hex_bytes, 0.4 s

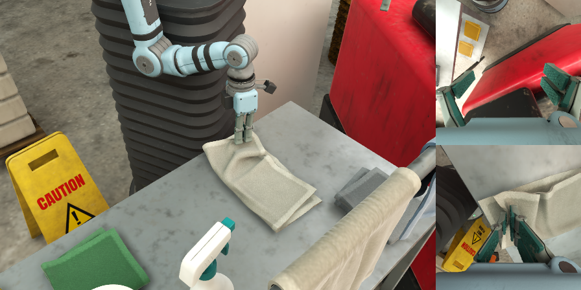R 55 670 718, 4 100 -9, 31 -10 -95, 5. L 451 451 1013, 0 100 0, 42 0 91, 120. Camera 714, -1 70 71, 100 1 0

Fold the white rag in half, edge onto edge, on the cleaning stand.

7DD7F377E7E481080BFFF800800800800800800000
